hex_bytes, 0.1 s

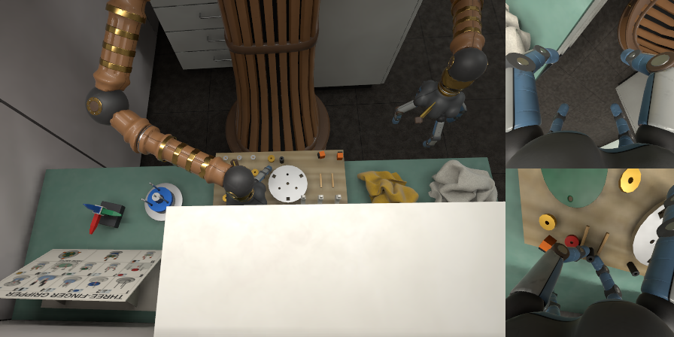R -120 1079 249, 0 100 -1, 89 0 -45, 10, tips 0 -14 179, 144 0 159, 0 16 178, -140 0 163. L 457 1016 515, 0 100 0, -100 0 2, 150, tips 0 85 179, 85 0 179, 0 -84 179, -84 0 179. Base. Camera 1125, -10 94 34, 99 10 0

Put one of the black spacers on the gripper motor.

7FF8017C3800800800FFF8008008007E880081580080080082280081E8008008008008008003B4800800800800800800800800800800800800800800800
